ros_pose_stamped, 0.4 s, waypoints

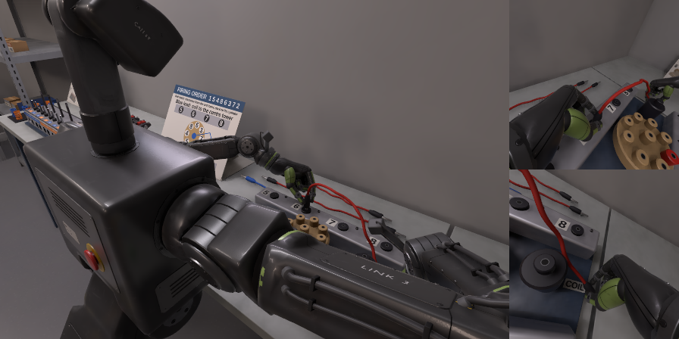R 348 -397 40, -14 16 -98, 96 -21 -17, 6, tips 15 31 124, 16 60 125, 6 43 75, -10 40 67, -22 39 60. L 450 -98 109, -38 -66 -65, -86 50 -1, 3, tips 15 -33 123, 16 -58 125, 7 -45 63, -10 -42 56, -22 -41 51. Base. Camera -155 -435 602, 65 57 -50, 65 -76 -2
right_pose: {position: {x: 0.3475, y: -0.3969, z: 0.0397}, orientation: {x: -0.776, y: -0.621, z: 0.004, w: 0.108}}
right_gripper: {position: 0.0058}
right_thumb: {thumb_x: 0.0153, thumb_y: 0.0312, thumb_z: 0.1240}
right_index: {index_x: 0.0158, index_y: 0.0605, index_z: 0.1254}
right_middle: {middle_x: 0.0064, middle_y: 0.0434, middle_z: 0.0747}
right_ring: {ring_x: -0.0098, ring_y: 0.0401, ring_z: 0.0666}
right_little: {little_x: -0.0215, little_y: 0.0388, little_z: 0.0598}
left_pose: {position: {x: 0.4498, y: -0.0984, z: 0.1092}, orientation: {x: 0.451, y: -0.789, z: 0.212, w: 0.359}}
left_gripper: {position: 0.0030}
left_thumb: {thumb_x: 0.0150, thumb_y: -0.0334, thumb_z: 0.1235}
left_index: {index_x: 0.0159, index_y: -0.0581, index_z: 0.1248}
left_middle: {middle_x: 0.0068, middle_y: -0.0449, middle_z: 0.0629}
left_ring: {ring_x: -0.0097, ring_y: -0.0416, ring_z: 0.0564}
left_little: {little_x: -0.0218, little_y: -0.0415, little_z: 0.0507}
base: {forward: 0.0000, left: 0.0000, turn_left: 0.000}

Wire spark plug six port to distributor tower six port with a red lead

right_pose: {position: {x: 0.3491, y: -0.3948, z: 0.0488}, orientation: {x: -0.776, y: -0.621, z: 0.004, w: 0.108}}
right_gripper: {position: 0.0000}
right_thumb: {thumb_x: 0.0161, thumb_y: 0.0390, thumb_z: 0.1221}
right_index: {index_x: 0.0170, index_y: 0.0508, index_z: 0.1228}
right_middle: {middle_x: 0.0063, middle_y: 0.0428, middle_z: 0.0744}
right_ring: {ring_x: -0.0098, ring_y: 0.0401, ring_z: 0.0656}
right_little: {little_x: -0.0213, little_y: 0.0386, little_z: 0.0597}
left_pose: {position: {x: 0.4501, y: -0.0985, z: 0.1094}, orientation: {x: 0.451, y: -0.789, z: 0.212, w: 0.359}}
left_gripper: {position: 0.0000}
left_thumb: {thumb_x: 0.0211, thumb_y: -0.0739, thumb_z: 0.1015}
left_index: {index_x: 0.0250, index_y: -0.0189, index_z: 0.0999}
left_middle: {middle_x: 0.0067, middle_y: -0.0450, middle_z: 0.0629}
left_ring: {ring_x: -0.0107, ring_y: -0.0435, ring_z: 0.0555}
left_little: {little_x: -0.0212, little_y: -0.0408, little_z: 0.0511}
